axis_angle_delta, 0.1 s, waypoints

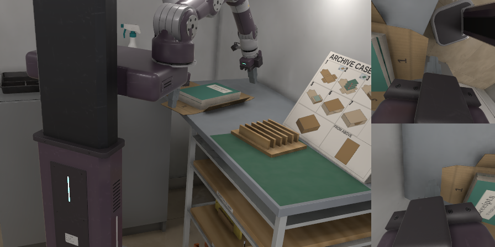R 653 -292 73, 34 -12 -93, -89 28 -36, 0. L 303 -82 34, -12 7 -99, -88 45 14, 0. Base. Camera -1028 -680 552, 86 35 -38, 40 -92 5

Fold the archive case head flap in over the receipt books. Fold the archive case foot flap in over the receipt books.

right position: 0.4 -0.1 -1.4; rotation: 0.02 -0.11 -0.99 5.1; gripper: 0.0
left position: 0.0 -0.1 0.0; rotation: -0.38 0.92 -0.05 0.1; gripper: 0.0
base: 0.0 0.0 0.0
